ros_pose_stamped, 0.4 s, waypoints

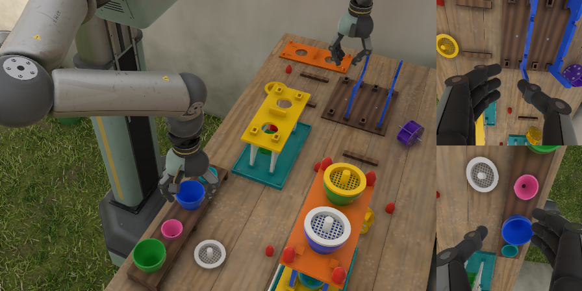R 338 -331 141, 0 0 -100, -97 -26 0, 65, tips 0 -42 144, 23 41 146, 0 41 146, -23 41 146. L 545 253 202, 0 1 -100, 100 0 0, 24, tips 0 22 145, 23 -20 146, 0 -20 146, -23 -20 146. Base. Camera 673 -855 943, -31 62 -72, 90 44 -1
right_pose: {position: {x: 0.3376, y: -0.3309, z: 0.1406}, orientation: {x: 0.793, y: -0.610, z: 0.001, w: 0.001}}
right_gripper: {position: 0.0651}
right_thumb: {thumb_x: 0.0000, thumb_y: -0.0419, thumb_z: 0.1443}
right_index: {index_x: 0.0230, index_y: 0.0408, index_z: 0.1464}
right_middle: {middle_x: 0.0000, middle_y: 0.0409, middle_z: 0.1465}
right_ring: {ring_x: -0.0230, ring_y: 0.0409, ring_z: 0.1465}
left_pose: {position: {x: 0.5450, y: 0.2527, z: 0.2016}, orientation: {x: -0.706, y: -0.709, z: 0.000, w: 0.003}}
left_gripper: {position: 0.0241}
left_thumb: {thumb_x: 0.0000, thumb_y: 0.0216, thumb_z: 0.1449}
left_index: {index_x: 0.0230, index_y: -0.0201, index_z: 0.1462}
left_middle: {middle_x: 0.0000, middle_y: -0.0202, middle_z: 0.1464}
left_ring: {ring_x: -0.0230, ring_y: -0.0202, ring_z: 0.1464}
base: {forward: 0.0000, left: 0.0000, turn_left: 0.000}

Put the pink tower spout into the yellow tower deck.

right_pose: {position: {x: 0.3110, y: -0.3887, z: 0.1000}, orientation: {x: 0.790, y: -0.613, z: 0.004, w: 0.002}}
right_gripper: {position: 0.0658}
right_thumb: {thumb_x: 0.0000, thumb_y: -0.0417, thumb_z: 0.1443}
right_index: {index_x: 0.0230, index_y: 0.0406, index_z: 0.1464}
left_pose: {position: {x: 0.5441, y: 0.2526, z: 0.2023}, orientation: {x: -0.705, y: -0.709, z: -0.001, w: 0.003}}
left_thumb: {thumb_x: 0.0000, thumb_y: 0.0219, thumb_z: 0.1448}
left_index: {index_x: 0.0230, index_y: -0.0204, index_z: 0.1460}
left_middle: {middle_x: 0.0000, middle_y: -0.0208, middle_z: 0.1462}
left_ring: {ring_x: -0.0230, ring_y: -0.0208, ring_z: 0.1459}
base: {forward: 0.0002, left: -0.0002, turn_left: 0.000}
